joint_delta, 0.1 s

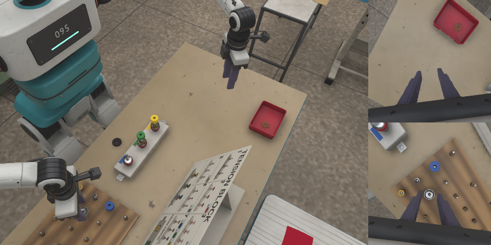R joints 108 59 -124 112 -88 70 1, 414 -295 37, 0 0 -100, 75 -66 0, 41. L joints 107 49 -111 79 103 -84 75, 534 338 130, 0 0 -100, 73 -68 0, 44. Torso joints 380. Base. Camera 801 -361 915, -30 48 -83, 82 58 3

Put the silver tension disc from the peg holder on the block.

R484498495498485485505500
